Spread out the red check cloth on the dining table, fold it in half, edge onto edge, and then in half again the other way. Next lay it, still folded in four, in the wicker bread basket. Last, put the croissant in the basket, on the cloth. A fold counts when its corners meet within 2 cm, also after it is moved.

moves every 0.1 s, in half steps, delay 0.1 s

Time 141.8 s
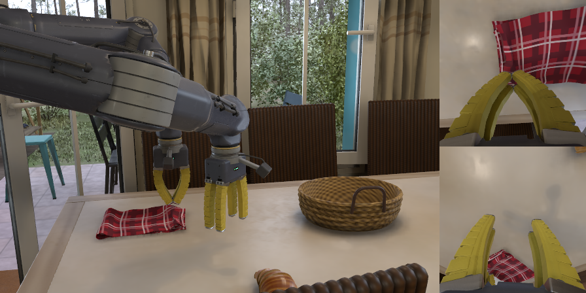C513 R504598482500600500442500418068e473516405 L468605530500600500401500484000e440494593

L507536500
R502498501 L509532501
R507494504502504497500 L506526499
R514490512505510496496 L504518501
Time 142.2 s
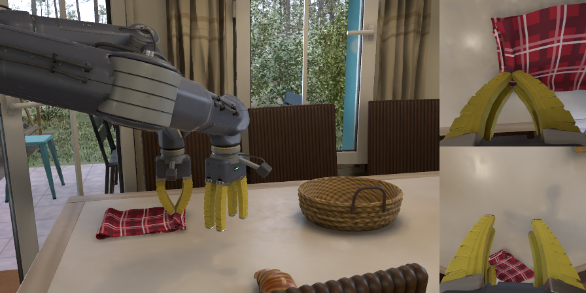C513 R504598482500600500442500418068e473516405 L469611530500600500401500484000e441498592

R529482522507518493500 Le497514501
R539476531511524488493 L503502499
R548472537510528485500 L503492502
R548470540513530485500 L504480501
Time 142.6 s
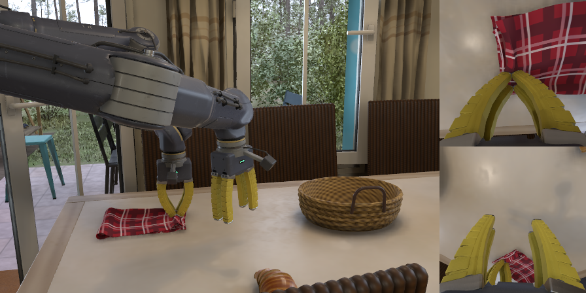C513 R510594487507600505432508427068e473516406 L469613530500600500401500484000e440500592

R551468539513532485493 L503464499
R549470538513532485492 L496452495500500500510
R553474540513530485500 L482452488500500500509
R553480543514530486497 L463460483500500500523
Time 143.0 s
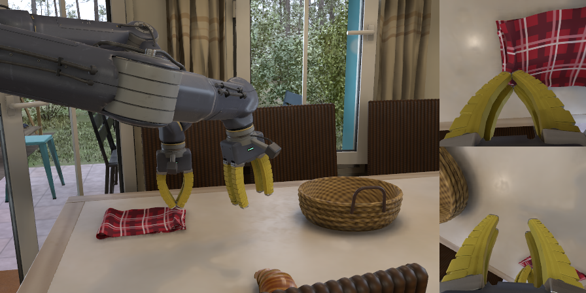C513 R521587495519598511419521445056e473516411 L469605530500600500401500484000e440496593

R555486544517530485500 L440464474
R556492545519528486500 L421462466500500500522
R556496545519528486500 L406474461
R556498545520528485497 L399488461501500503535
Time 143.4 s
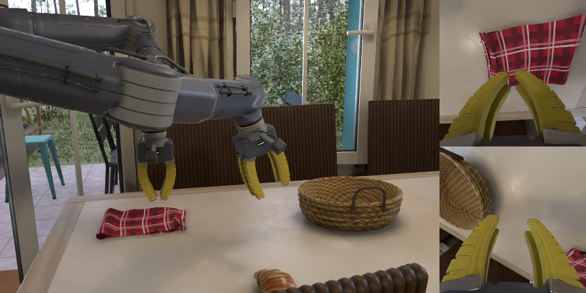C513 R534585505531593517412535469054e471519421 L454597523501600500401501484021e439491595

R554500546519528486500 L396500461
R551498542518526488500 L399502461499500502516e515524478
R538498533514520490500e491506538 L416502467
R525500520510512492500e495502521 L439500476
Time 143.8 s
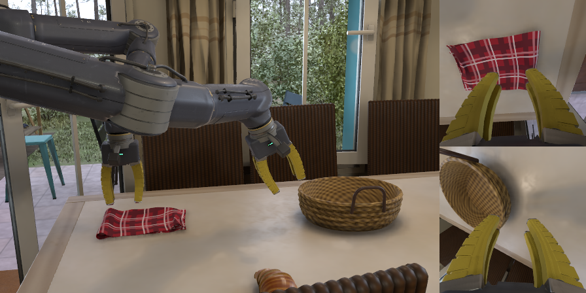C513 R544585513542588522411545490052e469522431 L434597516501600500401501484051e441496591

R515498510506506494500 L467500488
hold
hold
L501500498
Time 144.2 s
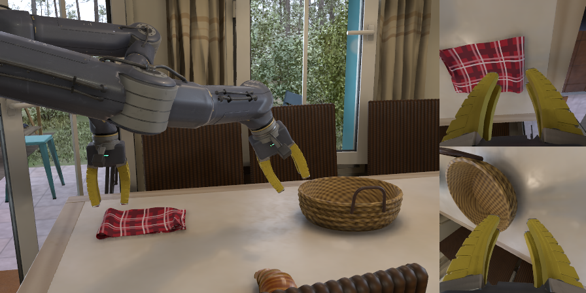C513 R545584515544587523412547494052e469522432 L429597514500600500401500484051e442497590

R500502500500500500496
R505510503
R511520505
R518534510
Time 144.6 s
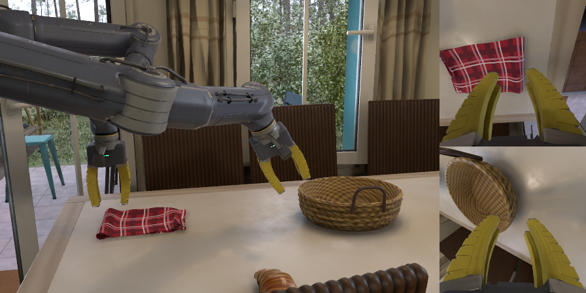C513 R546586515544587523412547493049e468523434 L429597514500600500401500484051e442497590

R523542513500500500492
R524548514
R524548514499500497497
R523538513
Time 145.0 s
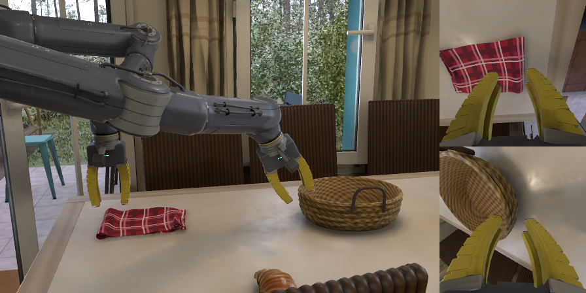C513 R551596518544587523412546493041e463525448 L429597514500600500401500484051e442497590

R516528508
R507516504
hold
hold
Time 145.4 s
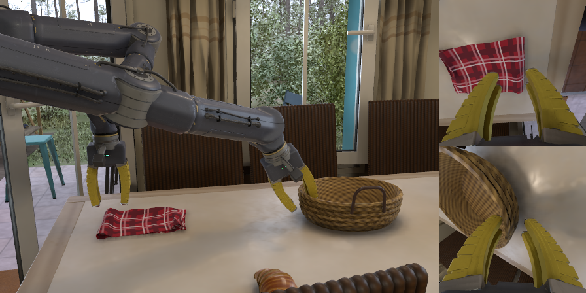C513 R553600518545586523412547493041e458524460 L429597514500600500401500484051e442497590

R499500502500500500479
hold
hold
hold
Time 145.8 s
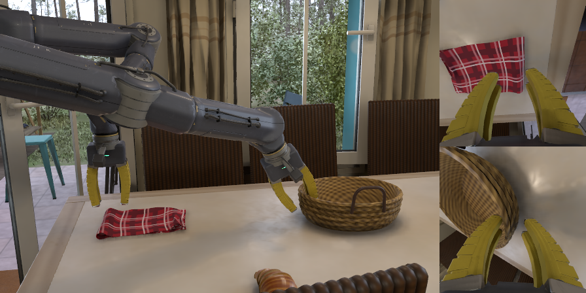C513 R553600519545586523412547493034e458524460 L429597514500600500401500484051e442497590

hold
hold
R500500500500500500491
hold
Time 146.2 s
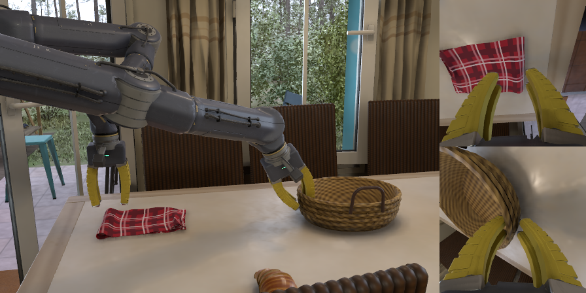C513 R553600519545586523412547493020e458524460 L429597514500600500401500484051e442497590

R498500499
R496500499
R494500498
R489500498
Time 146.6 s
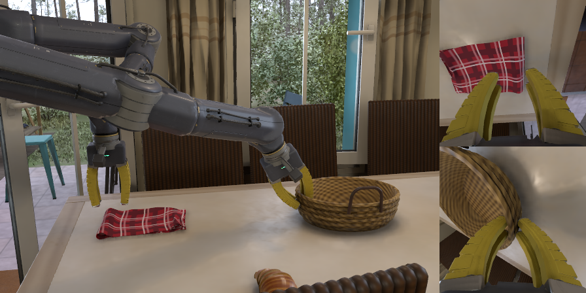C513 R553599519545586523412547493015e459525457 L429597514500600500401500484051e442497590

R482500498
R469500496
R453500495e526514419
R433500491e529506411
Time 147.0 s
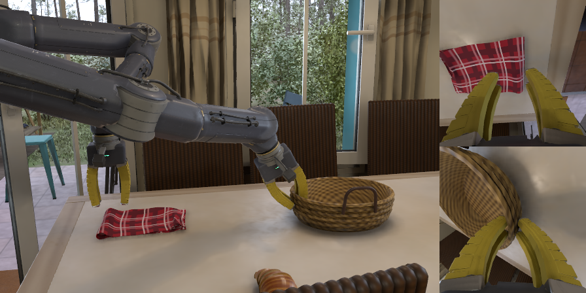C513 R547599518545586523412548493015e463529442 L429597514500600500401500484051e442497590

R420502487e525504413
R411502488
R409502489
R410500490501500503500
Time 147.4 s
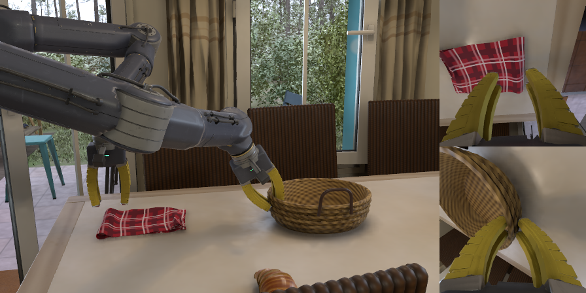C513 R529599516545586523412548494015e467530426 L429597514500600500401500484051e442497590

R416500489
R426500491
R438500492
R459500496
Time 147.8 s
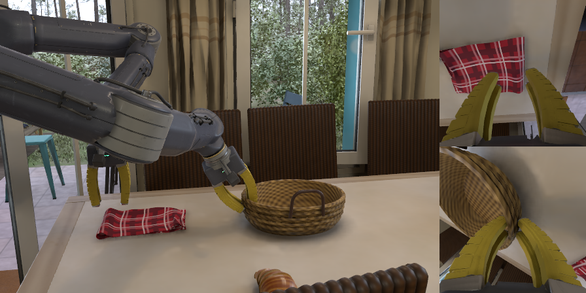C513 R514599514545586523412547494015e467531418 L429597514500600500401500484051e442497590

R475500498e502494494
hold
hold
hold
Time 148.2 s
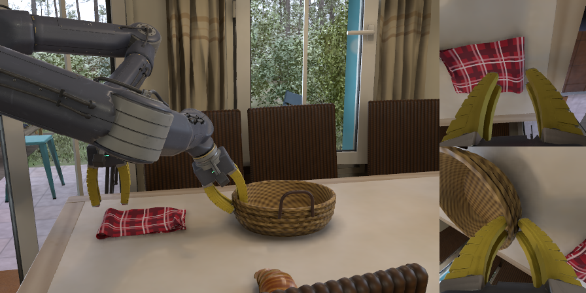C513 R511600513545587523412547494015e468531417 L429597514500600500401500484051e442497590

R500500500500500500515
hold
hold
hold
hold
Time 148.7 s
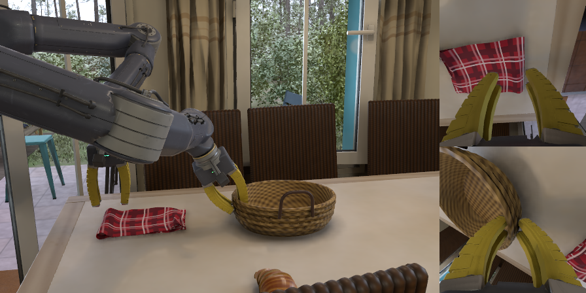C513 R511600513545587523412547494023e468531417 L429597514500600500401500484051e442497590

hold
R500500500500500500509
R498496499
R497492498
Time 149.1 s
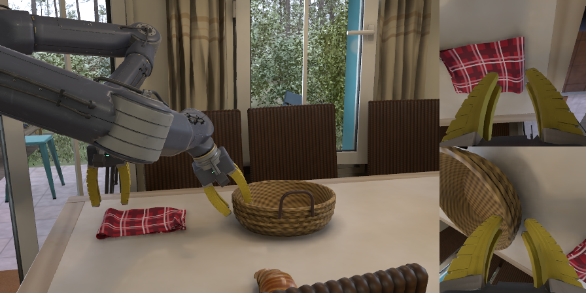C513 R510600513545587523412547494041e468531417 L429597514500600500401500484051e442497590

R492484497
R489478495
R480462491
R471452485502500501500
